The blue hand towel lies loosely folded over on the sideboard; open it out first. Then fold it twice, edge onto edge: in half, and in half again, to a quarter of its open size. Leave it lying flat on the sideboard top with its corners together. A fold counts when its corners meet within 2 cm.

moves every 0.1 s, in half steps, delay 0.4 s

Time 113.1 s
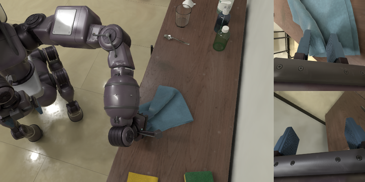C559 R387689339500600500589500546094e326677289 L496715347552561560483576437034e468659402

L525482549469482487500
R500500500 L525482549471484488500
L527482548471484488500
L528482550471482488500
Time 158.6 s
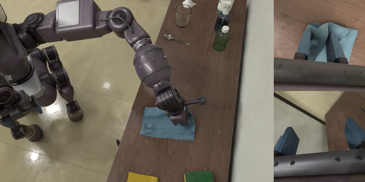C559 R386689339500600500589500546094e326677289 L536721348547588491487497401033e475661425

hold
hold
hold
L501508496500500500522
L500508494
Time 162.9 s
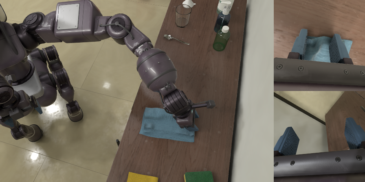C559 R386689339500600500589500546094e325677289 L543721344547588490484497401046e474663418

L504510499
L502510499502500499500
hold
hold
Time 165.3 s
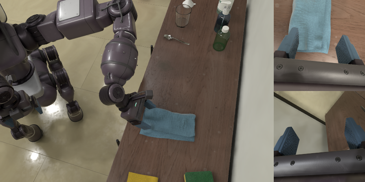C559 R387689339500600500589500546094e326677289 L498703343570569482475500403076e475657436

L515532529506522527500
L513532529506522527500
L513532527508520527500
L510532518505514517500
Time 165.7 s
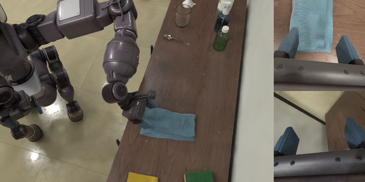C559 R387689339500600500589500546094e326677289 L500706346561577480468500405076e475658442

L504530505
L500530500
L498530501498500501500
L498532501
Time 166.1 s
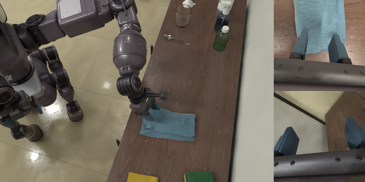C559 R387689339500600500589500546094e326677289 L503713351543587476455498411043e475659447

L499530498
L499520498
hold
hold
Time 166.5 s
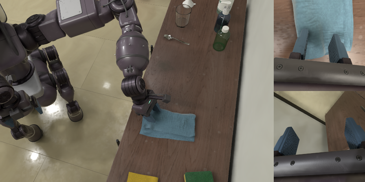C559 R387689339500600500589500546094e326677289 L503718352541588475453497412043e475660447

hold
L499510498503500501529
L498510494
L498510492
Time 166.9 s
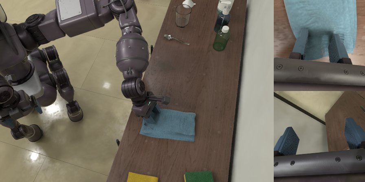C559 R386689339500600500589500546094e326677289 L503721352541587475453496412043e475660446

L498510492500500500500
L498510492
L496510493
hold
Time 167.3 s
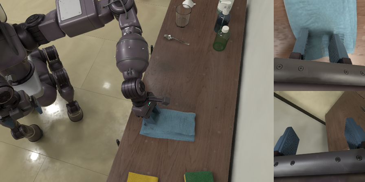C559 R386689339500600500589500546094e326677289 L502721351541588476453497412045e475660445

hold
hold
L499502496516500491500
L499496496531500484500
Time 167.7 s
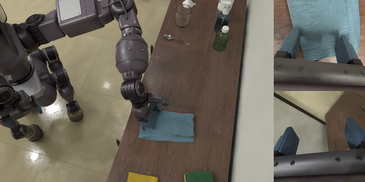C559 R386689339500600500589500546094e326677289 L502721350541588475453496412072e475660444

L498492494538500482500
L499492496535500483500e497498451
L499498498524500489500e500502466
hold
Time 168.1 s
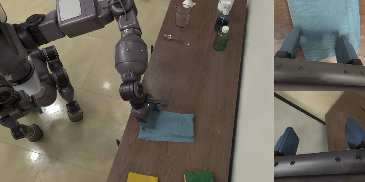C559 R386689339500600500589500546094e326677289 L502720349544587480453503412072e475659443

L503506501
hold
L502506499504500499476
L498508492
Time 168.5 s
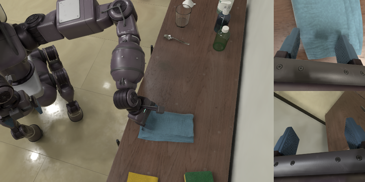C559 R386689339500600500589500546094e326677289 L501718349552585496455523414072e475658435

L493512485
L494514487496500501500
L498518492487500506500
L500520500480500510500
L501520502477500513500
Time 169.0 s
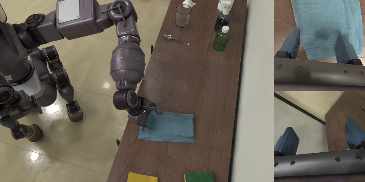C559 R386689339500600500589500546094e326677289 L501718348552585496455524414071e475658433

L504518505475500514500
L504516507475500514500
L504514505484500509500
hold
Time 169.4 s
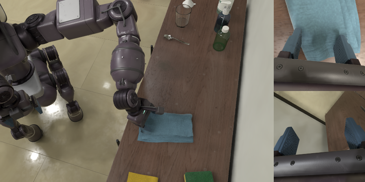C559 R386689339500600500589500546094e326677289 L500720346547587486454511412052e475659437

hold
hold
L503510501502500499512
L503512501504500499500
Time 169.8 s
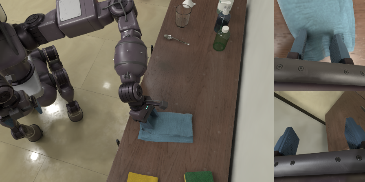C559 R386689339500600500589500546094e326677289 L500721347540588473453495412048e475659442

hold
hold
hold
hold
hold
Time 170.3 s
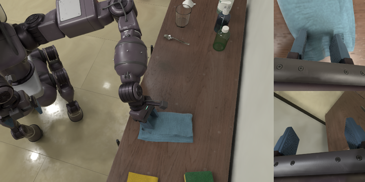C559 R386689339500600500589500546094e326677289 L500721347541588475453496412048e475659442

hold
L501492497502494499500
L501474496502488499500
L500458492501484497500
L498454494501484497500
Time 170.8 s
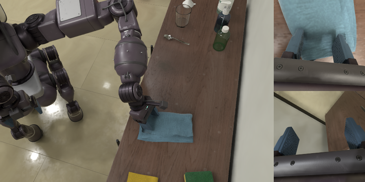C559 R386689339500600500589500546094e326677289 L500721347541588475453496412059e475659442

L499470496
hold
hold
hold
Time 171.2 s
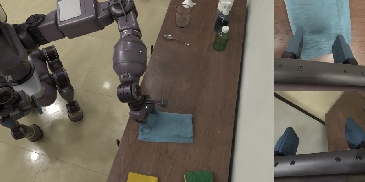C559 R387689339500600500589500546094e326677289 L500714346544588480462498408060e475658440

L497508511508488498508
L494518521513476496500
L493524519513476496500
L495526512510482497500
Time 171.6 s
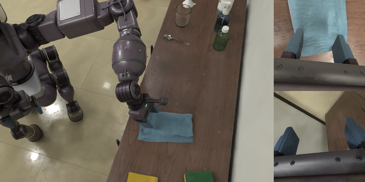C559 R387689339500600500589500546094e326677289 L500713346544588480463498407060e475658440

L498530507
L499530503
L499520503
hold
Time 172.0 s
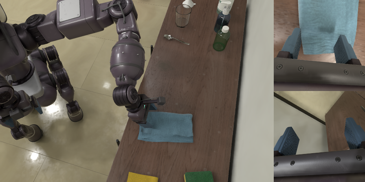C559 R387689339500600500589500546094e326677289 L499716349548588493476506403068e475658437

hold
hold
L500506492502500499490
L498508486500500500490
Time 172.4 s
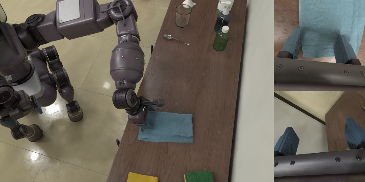C559 R386689339500600500589500546094e326677289 L499720349548587495479506403068e475658435

L498512488490500503490
L501516496481500506490
L501514504485500505490
L501510502496502501490
L502508499502502499490
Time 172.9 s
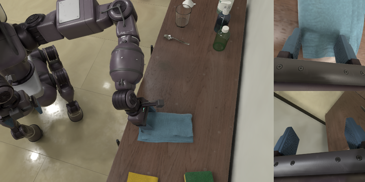C559 R386689339500600500589500546094e326677289 L498720347548587494479505402059e475658434

L503508501502500499500
hold
hold
L503508503
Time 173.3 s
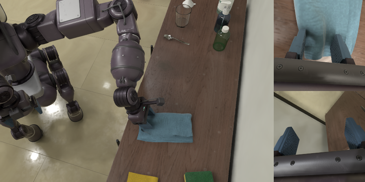C559 R386689339500600500589500546094e326677289 L498721347546588486478496403048e475659437

L503508503502500499503
hold
L503508501502500499497
L503508501503500501516
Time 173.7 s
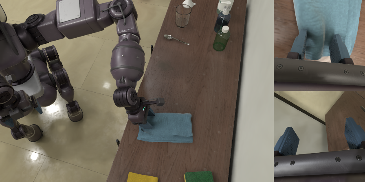C559 R386689339500600500589500546094e326677289 L498721347546588485478495402048e475659437

L503508510504500501500
L505508515508500498500
L505502515520500496500
L504496505532500494500
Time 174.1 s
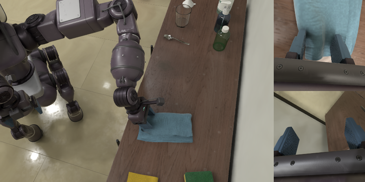C559 R386689339500600500589500546094e326677289 L498721347546588485478495402048e475659437

L501494497537500493500e497502451
L501494496535500491500
L500498500524500495500
L500502500512500498500
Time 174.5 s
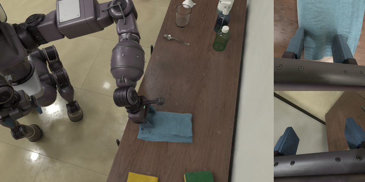C559 R386689339500600500589500546094e326677289 L499720349548588495478506403066e475658435

hold
hold
L501508496500500500486
L499512490494500502500
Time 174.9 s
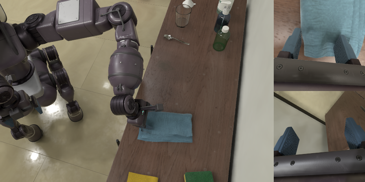C559 R387689339500600500589500546094e326677289 L499719349551586508479522405067e474658429

L500514492482500503500
L499516498475500506500
L501512504480500504500
hold
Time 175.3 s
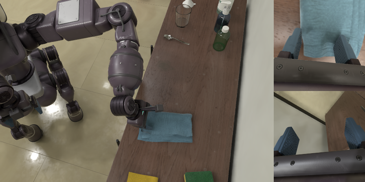C559 R386689339500600500589500546094e326677289 L498719348551586507479520404066e474658428

hold
hold
L503506501
hold
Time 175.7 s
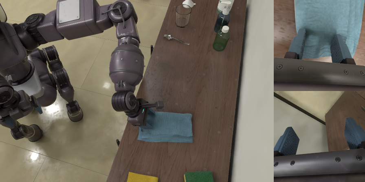C559 R386689339500600500589500546094e326677289 L498720347549587496479507402053e475659433

hold
L501506496503502501490
L499506490502500499490
L499506490502500499490
hold
L502508499502500499490
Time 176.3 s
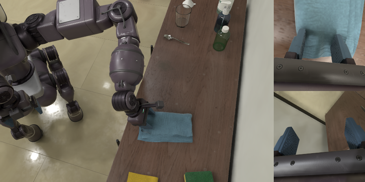C559 R386689339500600500589500546094e326677289 L498720347548588496479507403052e475659433

hold
hold
hold
L501510504489502504500
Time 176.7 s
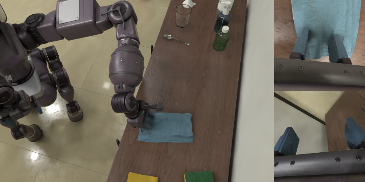C559 R387689339500600500589500546094e326677289 L498720346549587496479507403040e475659431

L502514506479502506500
L502514506483500505500
hold
hold
L503512501
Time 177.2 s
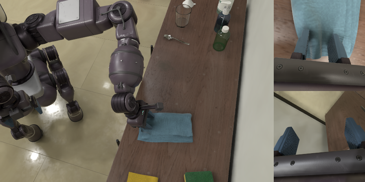C559 R386689339500600500589500546094e326677289 L498720346548587493479504402040e475659432

L502512499500500500522
L501512489
L498512480502500499500
L498512480
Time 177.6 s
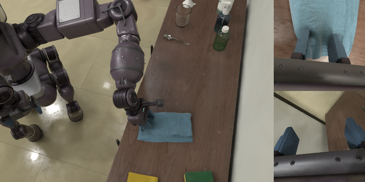C559 R386689339500600500589500546094e326677289 L498721346546588486479496402040e475659436

hold
hold
L503512503
hold
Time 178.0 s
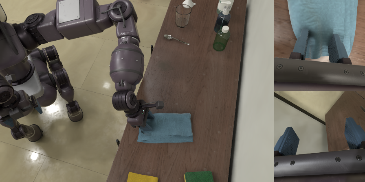C559 R386689339500600500589500546094e326677289 L497721344547588487479497402049e475659434

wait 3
L498512488500500500528
L497512478503500501500
L497512478
hold
hold
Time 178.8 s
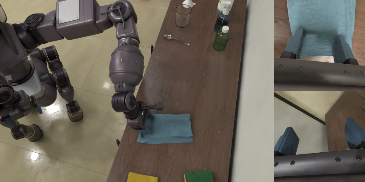C559 R386689339500600500589500546094e326677289 L497721343547587487479497402061e475659431

L502510499
hold
hold
hold
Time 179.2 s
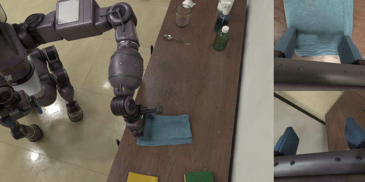C559 R387689339500600500589500546094e326677289 L497721340546588488479498402088e475659429

L502492499
L502474499503500497500
L500456494501502491500
L496446489499504484500
L495442483495504476500
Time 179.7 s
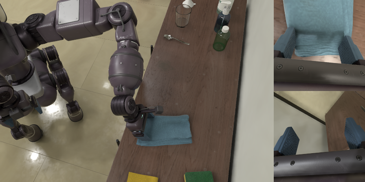C559 R386689339500600500589500546094e326677289 L497721340546588488479497402088e474659429

L495442478492506469500
L494440475493506464500
L492438475493506464500e496496489
L492438475493506464500e499498490
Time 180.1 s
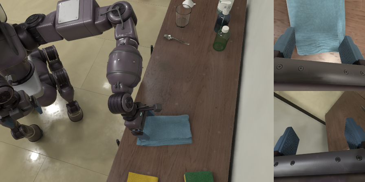C559 R387689339500600500589500546094e326677289 L496713339551585487477499403089e474657429

L494444479492506469500
L495464485495504478500
hold
L500500500
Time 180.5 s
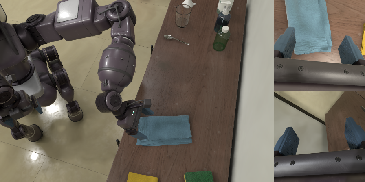C559 R387689339500600500589500546094e326677289 L495699334571568480473500404089e474655427

hold
L507502502501500502505
L538510509501496510500
L572518517504492520500
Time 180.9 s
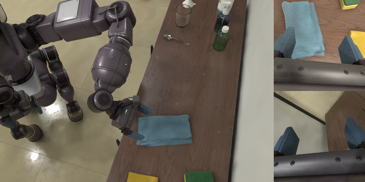C559 R387689339500600500589500546094e326677289 L494692331578558477471500404089e473655426

L591522522506490525500
L592522520506490525500
L590522520505490524500
L589524523505490524500
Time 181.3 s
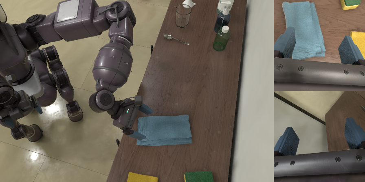C559 R387689339500600500589500546094e326677289 L499694332576562478473500404090e474655427

L585524524505492522500
L580526523503494518500e500514481
L580528521503494518500
L574528521503494516500
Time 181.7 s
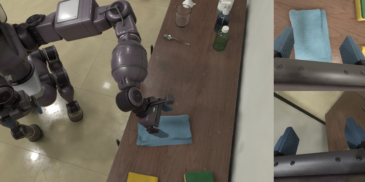C559 R387689339500600500589500546094e326677289 L518698336565575486480500402094e474656427

L548516512501496510500
hold
hold
hold
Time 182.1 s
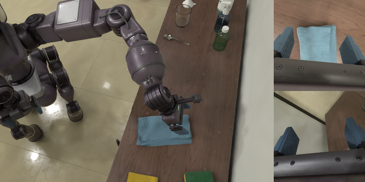C559 R387689339500600500589500546094e326677289 L535704341554584492484500401094e473658421

hold
hold
L490520509505488503478
L481540519510478505500
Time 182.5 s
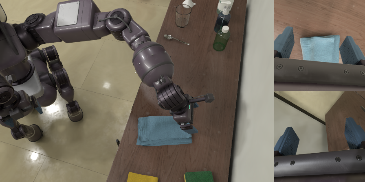C559 R387689339500600500589500546094e326677289 L539705342552585492485500401094e473658420

L477550520510474505500
L481546519508478506500
L486538510506486505500
L495532504
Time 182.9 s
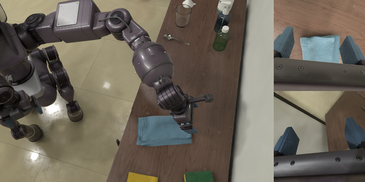C559 R387689339500600500589500546094e326677289 L538708343551586497491502400094e473659419

L500530500
L501528502
L500516500
L500506500
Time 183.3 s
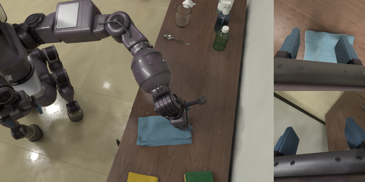C559 R387689339500600500589500546094e326677289 L535717346548588508504507400072e473661417

hold
hold
L501504496506500500483
L499502490511500501500
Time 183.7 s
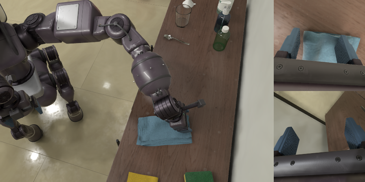C559 R386689339500600500589500546094e326677289 L535720346548588508504507400072e473661416

L500502485513502500500
L500502487513502500500e495512470
hold
L500504500506500500497
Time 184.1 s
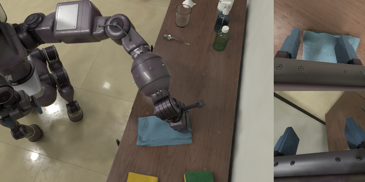C559 R386689339500600500589500546094e326677289 L535720345547587510504509401071e472661414

hold
hold
hold
hold
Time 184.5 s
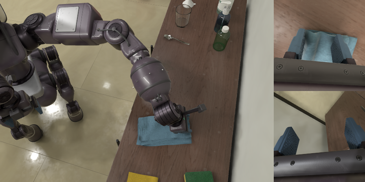C559 R387689339500600500589500546094e326677289 L535720343548587514503514401052e472663411

L502506493503500501490
L502506487503500501490
L500504487502500499496
L501506496502500499500
hold
